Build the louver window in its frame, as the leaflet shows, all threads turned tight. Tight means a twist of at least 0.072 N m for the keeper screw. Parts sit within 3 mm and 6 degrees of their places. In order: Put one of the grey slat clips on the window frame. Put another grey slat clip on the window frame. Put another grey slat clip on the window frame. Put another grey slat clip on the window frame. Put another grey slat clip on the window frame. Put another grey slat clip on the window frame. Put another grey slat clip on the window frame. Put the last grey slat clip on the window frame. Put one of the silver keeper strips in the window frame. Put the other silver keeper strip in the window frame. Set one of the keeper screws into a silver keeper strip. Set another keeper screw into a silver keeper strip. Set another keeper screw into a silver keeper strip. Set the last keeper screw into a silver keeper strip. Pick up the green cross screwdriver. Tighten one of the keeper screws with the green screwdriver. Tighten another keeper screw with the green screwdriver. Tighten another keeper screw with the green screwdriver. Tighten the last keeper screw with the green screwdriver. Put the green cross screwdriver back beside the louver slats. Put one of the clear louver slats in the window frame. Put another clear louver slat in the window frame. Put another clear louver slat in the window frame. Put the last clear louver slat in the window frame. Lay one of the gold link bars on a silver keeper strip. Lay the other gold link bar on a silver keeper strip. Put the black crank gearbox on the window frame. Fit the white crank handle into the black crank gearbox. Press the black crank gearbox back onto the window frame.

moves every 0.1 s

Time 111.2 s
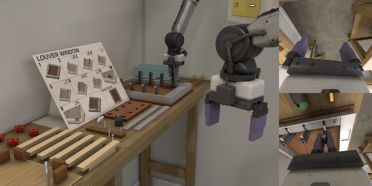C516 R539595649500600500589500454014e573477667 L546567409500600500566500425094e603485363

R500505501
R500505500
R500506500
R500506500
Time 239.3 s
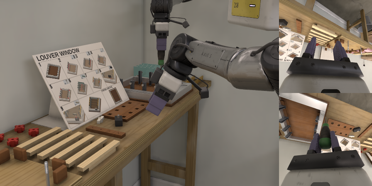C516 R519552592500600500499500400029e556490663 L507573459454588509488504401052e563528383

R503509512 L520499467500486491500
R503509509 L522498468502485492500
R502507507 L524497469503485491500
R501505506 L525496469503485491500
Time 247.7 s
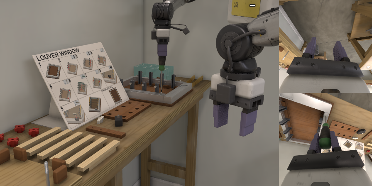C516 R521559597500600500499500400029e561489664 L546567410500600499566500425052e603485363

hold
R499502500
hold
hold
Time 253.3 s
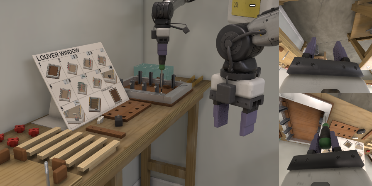C516 R521558597500600500499500400029e561489664 L546567410500600499566500425052e603485363

R500498500
R500497500
R500497500
R500498500
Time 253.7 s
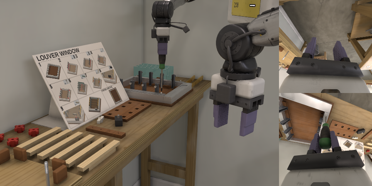C516 R521557597500600500499500400029e562489664 L546567410500600499566500425052e603485363

hold
R500499500
hold
R500500499501490500500
R500500499501473500500
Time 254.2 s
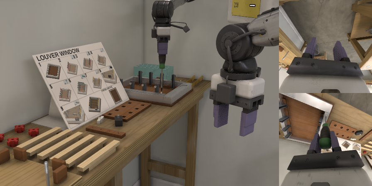C516 R521557597500600501510501400029e561489664 L546567410500600499566500425052e603485363

R500500500500461500500
R500499500500458500500
R499499500500457500500
R499500500500457500500
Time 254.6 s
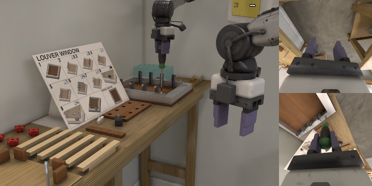C516 R521557597500600500566501425029e561489664 L546567410500600499566500425052e603485363

R500500500500457500500
R500500501500457500500
R500500501500457500500
R499500500500457500500
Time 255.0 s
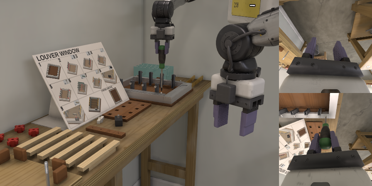C516 R521557597500600500598500479029e562489664 L546567410500600499566500425052e603485363

R499499500500457500500
R500499500500456500500
R500500500500456500500
R500500499500457500500
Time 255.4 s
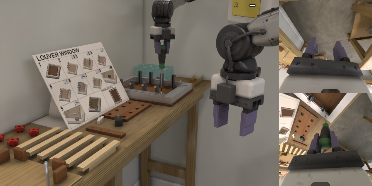C516 R520557597500600500591500542029e562489664 L546567410500600499566500425052e603485363

R500500499500457500500
R500500500500457500500
R500500500500457500500
R501499500500457501500
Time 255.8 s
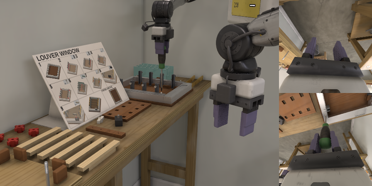C516 R520557597500600500554500584029e562489664 L546567410500600499566500425052e603485363

R500499499500456500500
R501500500500457500500
R500500500500466500500
R501500500500483500500
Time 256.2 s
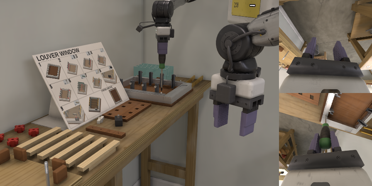C516 R521557597500600500495500600029e562489664 L546567410500600499566500425052e603485363

hold
hold
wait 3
R499500500
Re499496500
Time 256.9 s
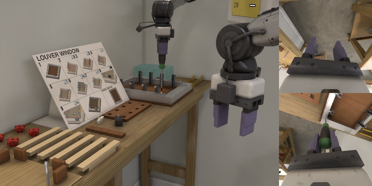C516 R521557597500600500494500600029e562490664 L546567410500600499566500425052e603485363

hold
hold
R500500499
hold
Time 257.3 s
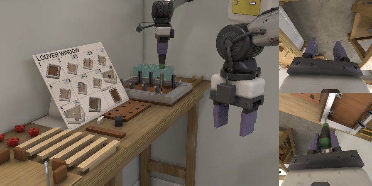C516 R521557596500600500494500600029e561489664 L546567410500600499566500425052e602484363

R499499500
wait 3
R500500500
R500501500
R500502500
R500502500
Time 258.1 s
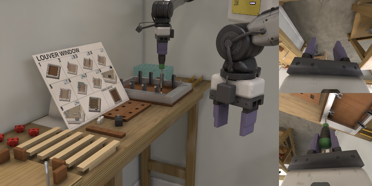C516 R520557596500600500494500600029e561489664 L546567410500600499566500425052e602484363

R500502500
R500502500
R500502500
R500502500
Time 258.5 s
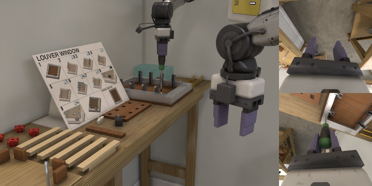C516 R520558596500600500494500600029e561489664 L546567410500600499566500425052e602484363

R500502500e502505501
R501502500
R501502500
hold
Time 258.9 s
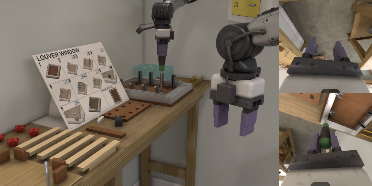C516 R520559596499600500494500600029e561490664 L546567410500600499566500425052e603484363

hold
hold
hold
hold
R500500500
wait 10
R500501500
hold
hold
R500502500500502500500
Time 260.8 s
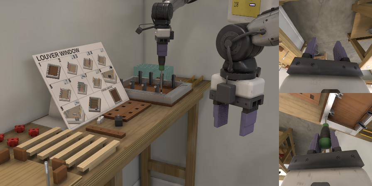C516 R520559596500600500494500600029e561490664 L546567410500600499566500425052e603485363

R500502500500505500500
R500501500500507500500
R500501500500508500500
R500501500500509500500
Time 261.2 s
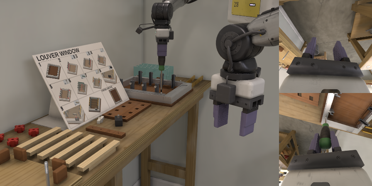C516 R520559596500600500503500600029e561491664 L546567410500600499566500425052e603485363

R500502500500509500500
R500502500500508500500
R500501500500508500500
R500501500500508500500
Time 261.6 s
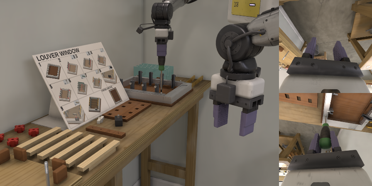C516 R520559596500600500516500599029e561491664 L546567410500600499566500425052e603485363

R500501500500508500500
R500502500500508500500
R500501500500509500500
R500501500500509500500
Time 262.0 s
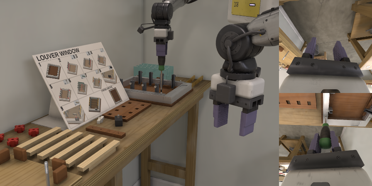C516 R520559596500600500528500596029e561491664 L546567410500600499566500425052e603485363

R500501500500508500500
R500501500500508500500
R500501500500508500500
R500502500500508500500
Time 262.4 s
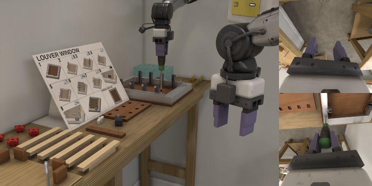C516 R520559596500600500539500592029e561491664 L546567410500600499566500425052e603485363

R500501500500509500500
R500501500500509500500
R502501500500508501500
R502502500500508501500
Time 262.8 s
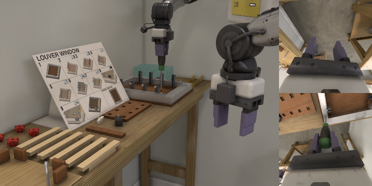C516 R520559596499600500550501587029e562491664 L546567410500600499566500425052e603485363

R500502500500508500500
R499501500500508499500
R500501500500508500500
R500501500500509500500
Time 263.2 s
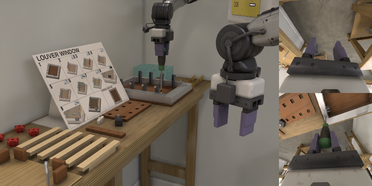C516 R520559597499600500560501580029e562491664 L546567410500600499566500425052e603485363

R500502500500509500500
R500502500500508500500
R500501500500508500500
R500501500500508500500
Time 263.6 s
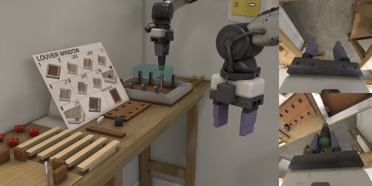C516 R520559597499600500570501572029e562491664 L546567410500600499566500425052e603485363

R500501499501508500500
R500501499501508500500
R500502500500509500500
R500501500500509500500
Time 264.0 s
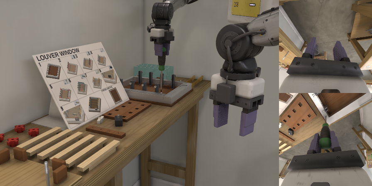C516 R520559596499600500578500563029e561491664 L546567410500600499566500425052e603485363

R500501500500508500500
R500501500500508500500
R500501500500508500500
R500501500500508500500
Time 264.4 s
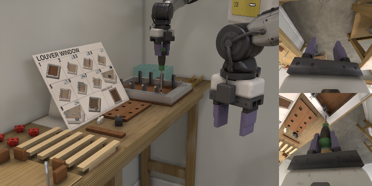C516 R520559596499600500585500553029e561491664 L546567410500600499566500425052e603485363

R500501500500508500500
R500501500500508500500
R500501500500509500500
R500500500500497500500
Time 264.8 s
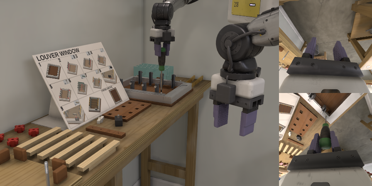C516 R520559596499600500591500542029e561491664 L546567410500600499566500425052e603485363

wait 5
R500501500
hold
R500502500
hold
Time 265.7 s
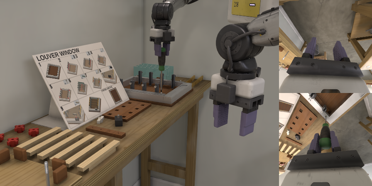C516 R520559596499600500588500548029e561491664 L546567410500600499566500425052e603485363

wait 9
R500503500
hold
R500504500500504500500
R500503500500512500500
R500503500500517500500
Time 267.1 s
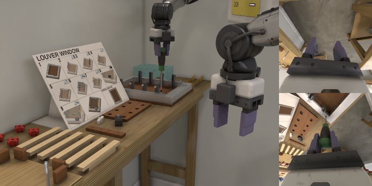C516 R520559596500600500593500538029e561491664 L546567410500600499566500425052e603485363

R500503500500519500500
R500503500500519500500
R502503500500519501500
R502503500500519501500
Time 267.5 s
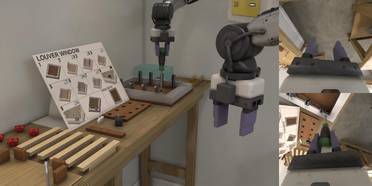C516 R521559596499600500599501511029e561491664 L546567410500600499566500425052e603485363

R500503500500519500500
R499503500500519499500
R500503498501519500500
R500503500500520500500
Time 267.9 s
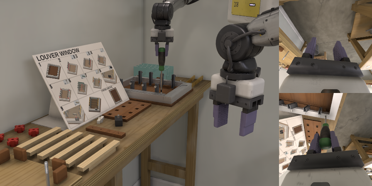C516 R520559596499600501599501483029e561492664 L546567410500600499566500425052e603485363

R500504500500520500500
R500503500500519500500
R500503500500519500500
R500503500500519500500
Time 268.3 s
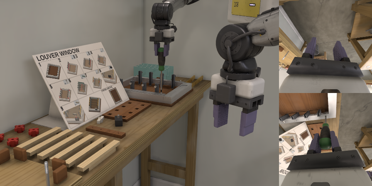C516 R520559596500600501590500457029e561492664 L546567410500600499566500425052e603485363

R502503500500519501500
R502503500500519501500
R500503500500519500500
R499503500500520499500
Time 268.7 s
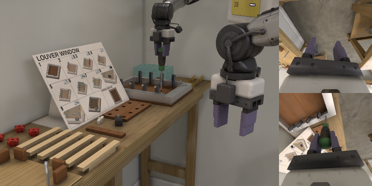C516 R520559596500600501575501434029e561492664 L546567410500600499566500425052e603485363

R500504500500520500500
R500503500500519500500
R500503500500519500500
R500503500500519500500
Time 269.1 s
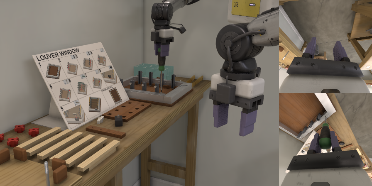C516 R520559596500600501553501415029e561492664 L546567410500600499566500425052e603485363

R500503500500519500500
R500503500500519500500
R500503500500519500500
R502503500500520501500
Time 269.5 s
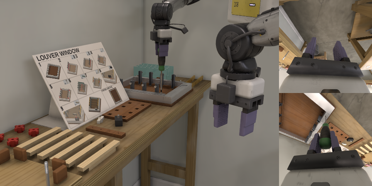C516 R520559597501600501528500404029e561493664 L546567410500600499566500425052e603485363

R502504498501520501500
R501503500500519500500
R499503500500519499500
R500503500500519500500
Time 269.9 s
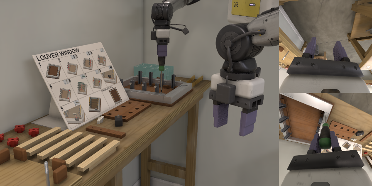C516 R520559596501600501500501400029e561493664 L546567410500600499566500425052e603485363

R500504500500519500500
R500503500500519500500
R500503500500519500500
R500503500500519500500
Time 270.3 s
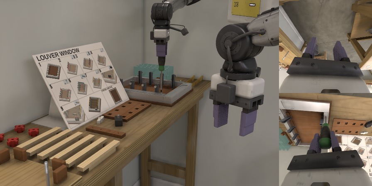C516 R520559596501600501473501404029e561493664 L546567410500600499566500425052e603485363

R500504500500520500500
R502504500500520501500
R502503500500519501500
R501503500500519500500
